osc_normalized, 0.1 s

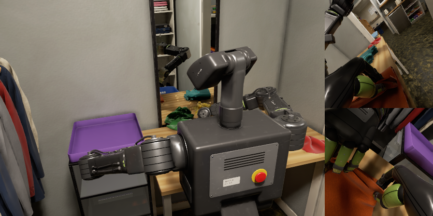R 472 -9 857, -1 -4 -100, 4 100 -4, 2, tips 16 41 123, 21 58 126, 4 57 125, -13 52 122, -27 54 109. L 334 -11 859, 2 -38 -93, -5 93 -38, 1, tips 16 -39 125, 22 -57 127, 5 -53 127, -13 -49 122, -28 -50 109. Base. Camera -564 313 1580, 90 -18 -40, -22 -97 -6

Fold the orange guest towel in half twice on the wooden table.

[0.000, 0.019, -0.023, -0.019, 0.003, 0.000, 1.00, 0.000, 0.000, 0.000, 0.000, 0.000, 0.000, 0.000, 0.000, 0.000, 0.000, 0.000, 0.000, 0.000, 0.000, 0.000, 0.000, 0.015, -0.031, -0.026, -0.002, -0.002, 1.00, 0.000, 0.000, 0.000, 0.000, 0.000, 0.000, 0.000, 0.000, 0.000, 0.000, 0.000, 0.000, 0.000, 0.000, 0.000, 0.000, 0.000, 0.000]
